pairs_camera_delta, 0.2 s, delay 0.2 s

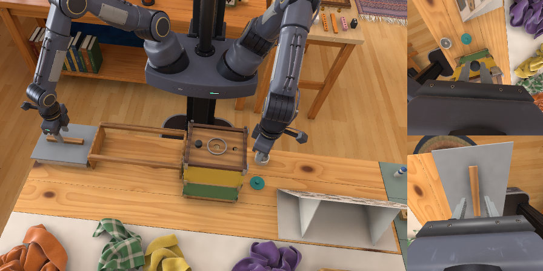R -531 -4 1212, -6 57 82, 9 -81 57, 42. L 181 58 1010, -6 58 82, -48 70 -53, 22. Camera 1122, 6 -57 -82

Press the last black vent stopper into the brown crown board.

R: position x=+0 y=+0 z=+0 | L: position x=-65 y=-41 z=-16 rotation rx=+0.6 ry=-4.8 rz=-6.7 grip=-9
